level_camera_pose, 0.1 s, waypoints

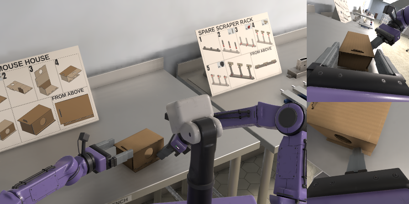R 33 1089 1413, -61 77 21, 33 0 95, 0. L -108 1037 1380, 74 8 66, 67 -9 -74, 89. Base. Camera 1916, 0 53 85, 100 0 0
R508772603439577521533500595000 L473759595574508566567491426089 B500500500

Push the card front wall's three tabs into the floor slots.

R508773603439577520532500595000 L473760595575509566566492426081 B501500500
